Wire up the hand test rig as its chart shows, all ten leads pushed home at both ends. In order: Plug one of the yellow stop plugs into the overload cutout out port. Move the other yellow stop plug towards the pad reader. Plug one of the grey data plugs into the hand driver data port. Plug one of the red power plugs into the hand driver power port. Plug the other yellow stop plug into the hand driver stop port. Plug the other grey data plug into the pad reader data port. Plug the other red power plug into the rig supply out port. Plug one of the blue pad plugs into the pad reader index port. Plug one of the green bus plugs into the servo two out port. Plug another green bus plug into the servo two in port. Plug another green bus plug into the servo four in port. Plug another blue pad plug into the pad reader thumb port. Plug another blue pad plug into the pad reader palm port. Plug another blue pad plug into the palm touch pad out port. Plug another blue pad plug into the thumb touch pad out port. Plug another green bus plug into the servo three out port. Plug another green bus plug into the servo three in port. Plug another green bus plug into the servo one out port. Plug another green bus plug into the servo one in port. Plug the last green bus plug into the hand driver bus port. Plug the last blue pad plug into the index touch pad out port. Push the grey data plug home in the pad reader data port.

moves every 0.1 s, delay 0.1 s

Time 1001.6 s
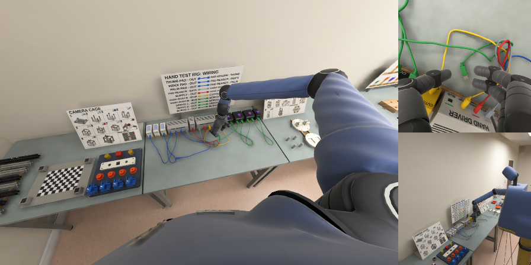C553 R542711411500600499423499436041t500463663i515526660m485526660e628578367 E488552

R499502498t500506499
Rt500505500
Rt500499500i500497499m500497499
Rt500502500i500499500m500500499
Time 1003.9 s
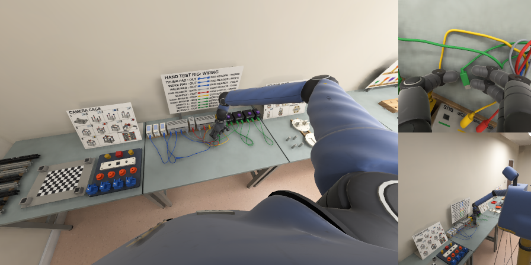C553 R542721412500600501426501433022t500477658i515522660m485522660e626584367 E488552

Rt500500499i500499500m500499500
Rt500501499i500498499m500498499
Rt500503502i500496501m500496501
hold
Rt500504501m500496501
Rt500501499i500499499m500499499
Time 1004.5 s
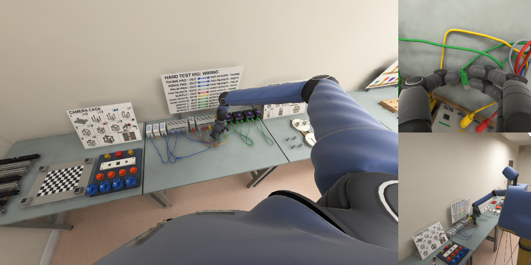C553 R542721412500600501426501433017t500479659i515518660m485519660e626584367 E488552

Rt500503498i500497498m500497498
Rm500498499
hold
Ri500499500m500499500
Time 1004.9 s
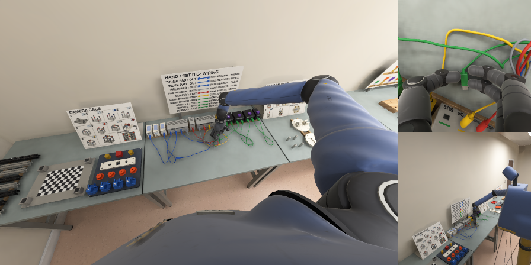C553 R542721412500600501426501433012t500482657i515515659m485517659e626584367 E488552

hold
Rt500502500i500499500m500498500
hold
R499498498
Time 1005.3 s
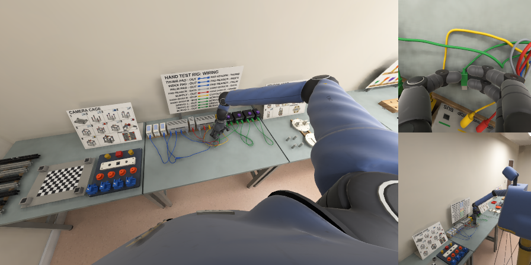C553 R542721412500600501426501433010t500483657i515514659m485516659e626584367 E488552

hold
Rt500502500i500499501m500498500
hold
Ri500499500
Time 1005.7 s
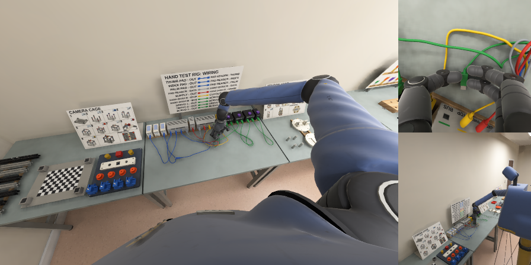C553 R542721412500600501426501433008t500484658i515513660m485515660e626584367 E488552

Rt500502499i500498499m500498499
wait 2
Rt500503499m500497499
Ri500499500
Rt500504499i500498500m500496499
Rt500504498
Rt500505498i500498499m500495498
Rt500506497i500498499m500494498
R499499499i500498499
R499497499t500507497
R499495499i500498499m500493497
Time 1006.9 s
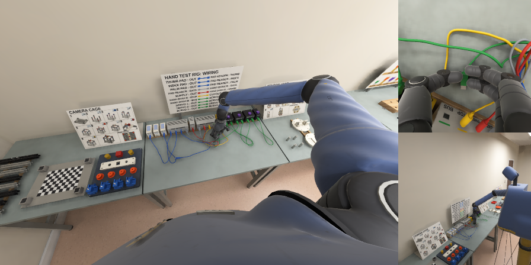C553 R542721412500600501426501433005t500485658i515509658m485515660e626584367 E488552

R500492499m500492497e501495501
R500490500500501500500
R499487500500505500500
R497485500500510500500
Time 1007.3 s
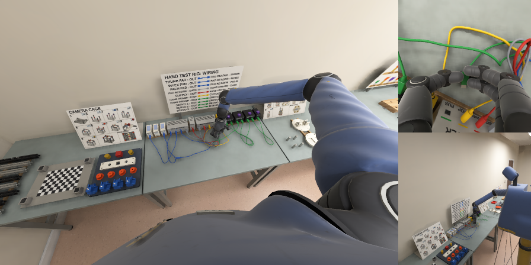C553 R542718412500600501425501434003t500487658i515507657m485516662e627581367 E488552

R496486501500512500500
R496487502500514500500
R495489504500515501500
R494491506500515501500
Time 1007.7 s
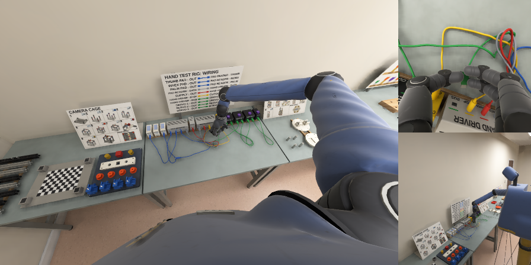C553 R541713413500600501414500448002t500487658i515507657m485516662e627580367 E488552

R494494508500515501500
R494498509500515501500e494503503
R494500509501511501500
R495500510501506500500
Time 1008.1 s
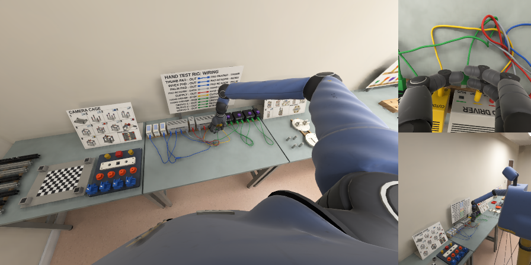C553 R539711417498600501405499469002t500487658i515507657m485516662e626581368 E488552

R496500510
R496500508
R498500505
R499499502
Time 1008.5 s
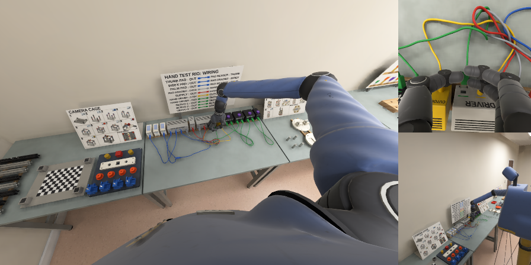C553 R537711422498600501403499475002t500487658i515507657m485516662e623581369 E488552

hold
R499498500
hold
hold
R500499499500501500500
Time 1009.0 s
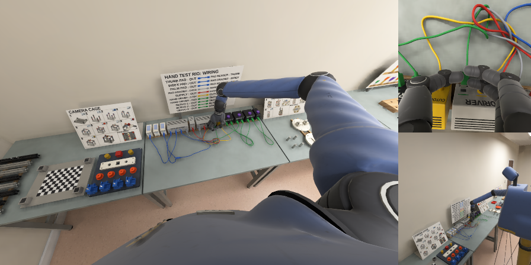C553 R537711422498600501403499474002t500487658i515507657m485516662e622581369 E488552

hold
hold
hold
R500498498502498503500
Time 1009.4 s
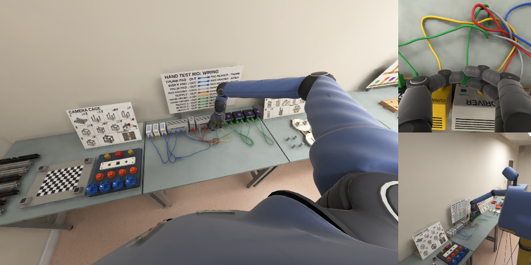C553 R537712422498600501403499475002t500487658i515507657m485516662e623582369 E488552

R501497498504497507500
R502497498504497509500
R501498498504497508500
R499499498503498505500
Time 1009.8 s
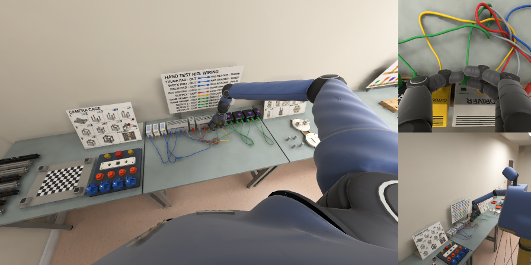C553 R537711422489599506405491471002t500487658i515507657m485516662e630582365 E488552

R499498499
R499498499500500501500
hold
hold
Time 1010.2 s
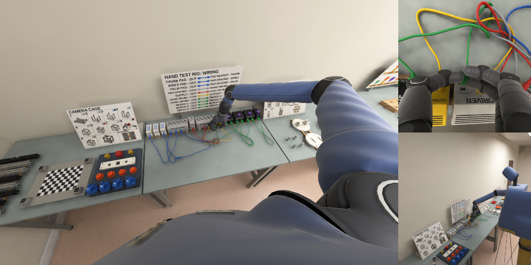C553 R537711422485599507405488470002t500487658i515507657m485516662e633583363 E488552

hold
R499499500
R498500501
R498500502
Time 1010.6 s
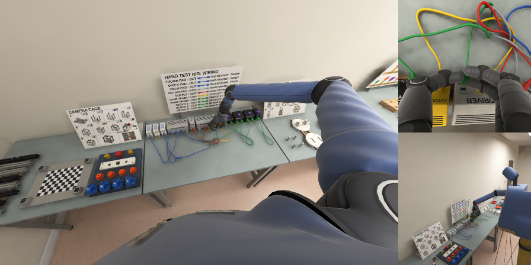C553 R537711423485599507405488470002t500487658i515507657m485516662e633583363 E488552

R498499502
hold
hold
hold
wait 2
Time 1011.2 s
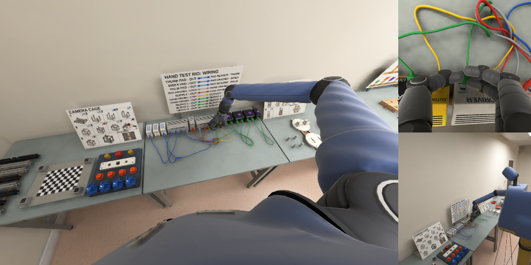C553 R537712423485599507405488470002t500487658i515507657m485516662e633583363 E488552

Rt500507497i500498500m500490495
R499499500
Rt500507496m500489494
R499498501i500499500m500488494
hold
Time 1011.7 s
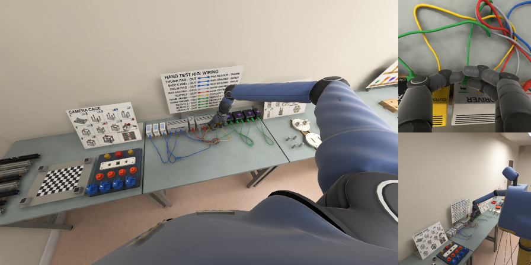C553 R537712424485599507405488470001t500488658i515505657m485517662e632583363 E488552

R499498500
R499499500
R499498501
R499498501
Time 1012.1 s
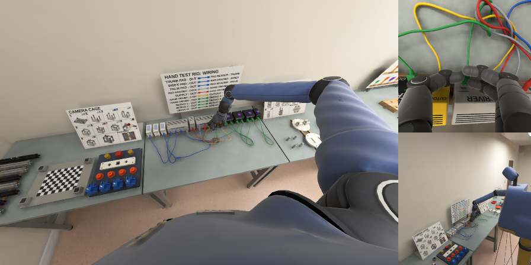C553 R537712424485599507405488470000t500488658i515505657m485517663e632583363 E488552

R499498502
R499498502
R499498499
hold
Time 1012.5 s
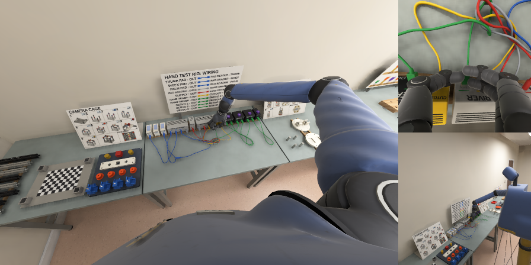C553 R537712425485599507405488470000t500488657i515505657m485517663e632583364 E488552

hold
Rt500506498m500487493
hold
hold
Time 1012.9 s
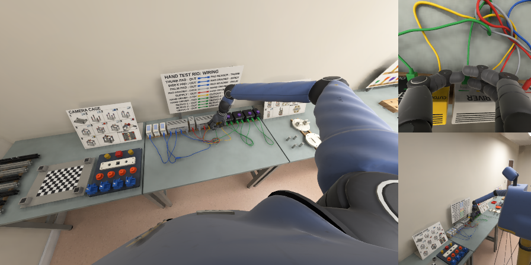C553 R536712425485599507405488470000t500488657i515505657m485517663e632583363 E488552

hold
Rt500504497m500488493
Rt500504498i500501501
hold
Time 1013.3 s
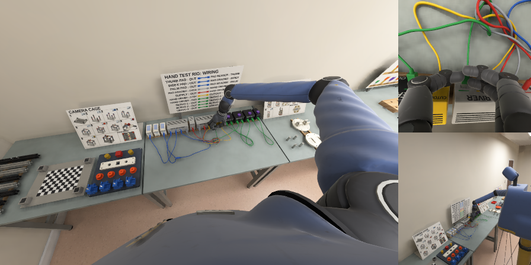C553 R537712425485599507405488470000t500488658i515505657m485517663e632583363 E488552

Rt500504498m500489494
hold
hold
R500499498500500501500
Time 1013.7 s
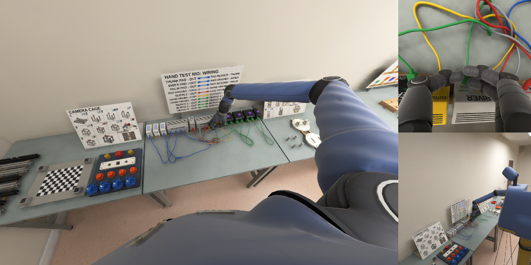C553 R537712425485599507405488470001t500487659i515506658m485517663e632583363 E488552

R500499498500499502500i500501500
hold
hold
hold
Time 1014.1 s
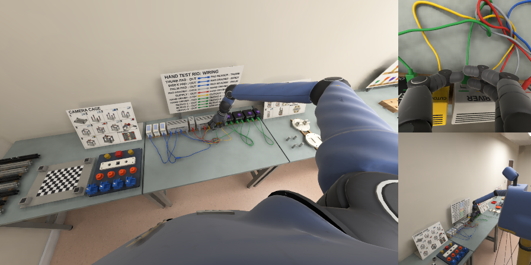C553 R537712425483598507406486469001t500487659i515506658m485516663e633583363 E488552

hold
R500499499
hold
R500498500
R500498501
R499498501
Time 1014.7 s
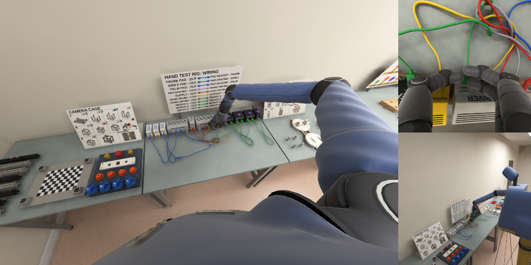C553 R537712425483598507406486469002t500487659i515506658m485516663e633583363 E488552

R499498501
R499498501
R499498502
hold
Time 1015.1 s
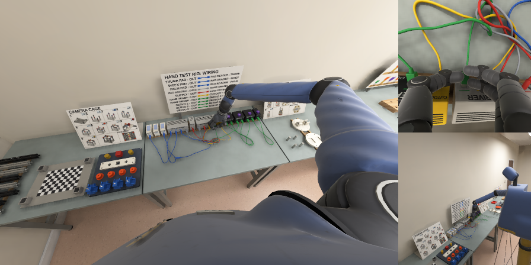C553 R537712425483598507406486469002t500487659i515506658m485517663e633583363 E488552

R499498498
hold
R500499498
hold
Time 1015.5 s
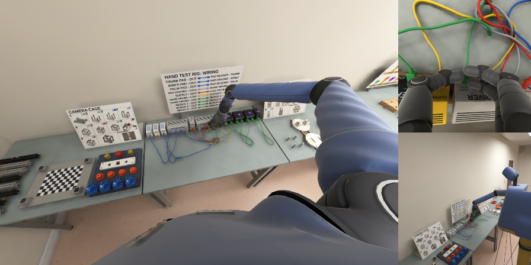C553 R537712425483598507406486469002t500487659i515506658m485516662e633583363 E488552

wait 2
Rt500505497i500499500m500489494
R499498500t500508495i500497499m500487493
R499498501
R499498502t500509495i500497499m500486493
Rm500486492
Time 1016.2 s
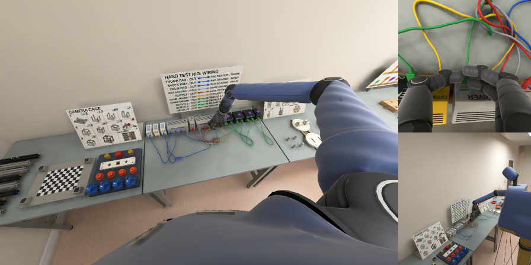C553 R537712425483598507406486469000t500488659i515504657m485517663e633583363 E488552

R499499502
hold
R499498499
hold
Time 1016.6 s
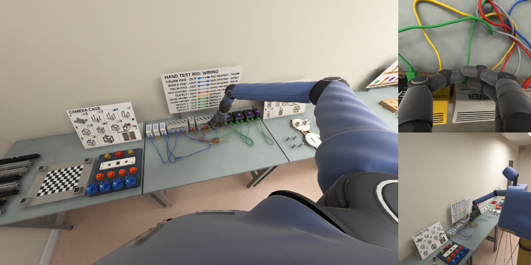C553 R537712426484598507406486469000t500488659i515503657m485517663e632583363 E488552

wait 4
Ri500499499m500484491
Rt500509494i500498499
R499498500
R499498501
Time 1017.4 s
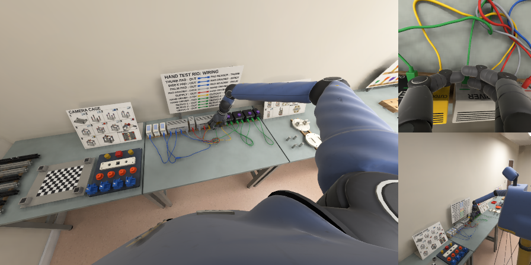C553 R537712426483598507406486469000t500488659i515503657m485517663e633583363 E488552

hold
R499499501
R499499502
hold
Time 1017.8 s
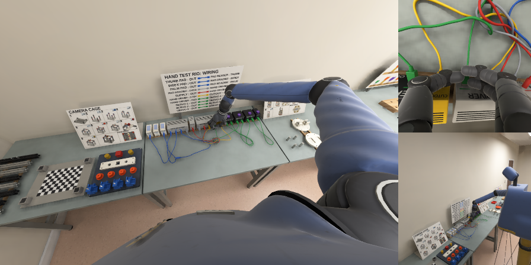C553 R537712426483598507406486469000t500488659i515502656m485517663e632583363 E488552

hold
hold
R498498499501500498500t500508495m500485492
R497497497501500496500t500503498i500499500m500494497
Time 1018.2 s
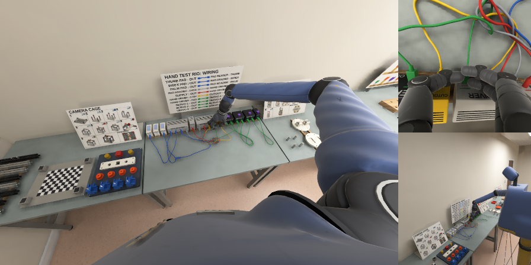C553 R537712427484598507406487469000t500488659i515502656m485517663e632583363 E488552

R496497497501500495500t500499500i500501500m500501500
R496498496500500495500t500498500i500502500m500502500
R498497494498502496500t500497500i500504500m500504500
R500497493496505497500t500496500i500505500m500505500
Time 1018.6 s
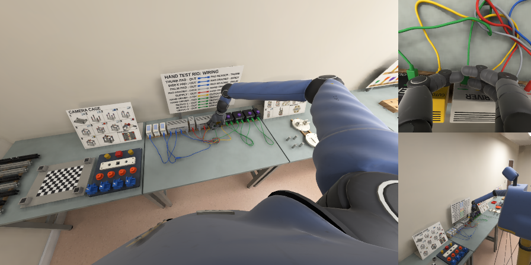C553 R536711425490599507405493470002t500487659i515504657m485518663e629583365 E488552

R501498493495506497500t500496500i500510502m500502499
R500499493494505497500i500509503m500498498
R496500495496504498500i500507503m500496498
R494501497498502499500i500504502
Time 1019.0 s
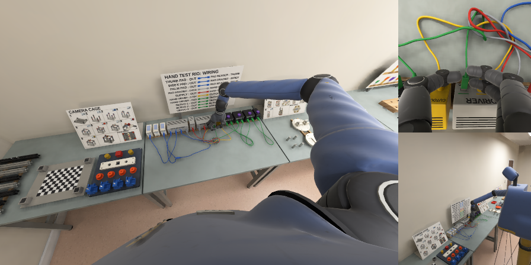C553 R536711423494600500403495478011t500483659i515513659m485520662e625583367 E488552

Rm500498499
hold
Ri500501500
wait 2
R498499499
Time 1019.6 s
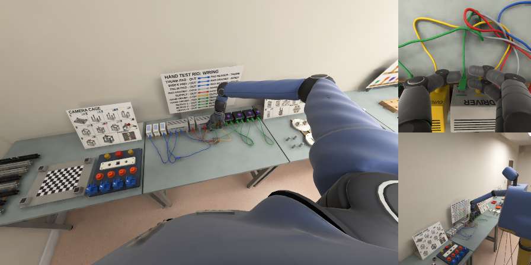C553 R535712422495600499402495479012t500482659i515516660m485517660e623584368 E488552

R497500499
R497500500
R498499501
R499499501
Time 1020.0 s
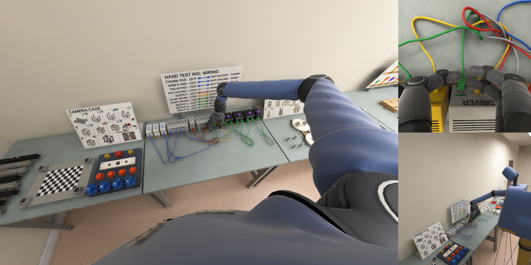C553 R534712422495600499402495479012t500482659i515516660m485516660e622584369 E488552

R499499501
R499499502
R499498503
R498498503
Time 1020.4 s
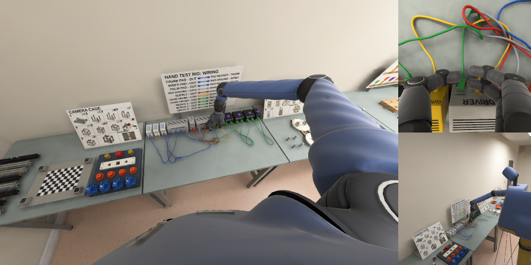C553 R534712423495600499402495479012t500482659i515516660m485516660e622584369 E488552

R498498504
R498498504
R497498505
R497498505
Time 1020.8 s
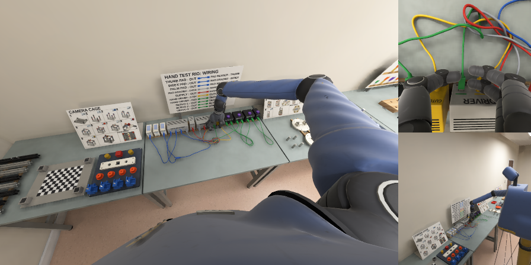C553 R534712424495600499402495479012t500482659i515516660m485516660e621584369 E488552

R497499506
R496499506t500501499
R496498506
R496499506
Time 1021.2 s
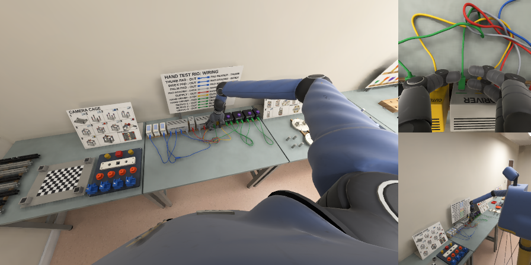C553 R534712425495600499402495479013t500481659i515516660m485516660e621584370 E488552

R496498506
R499498499500500500500t500502500
hold
hold
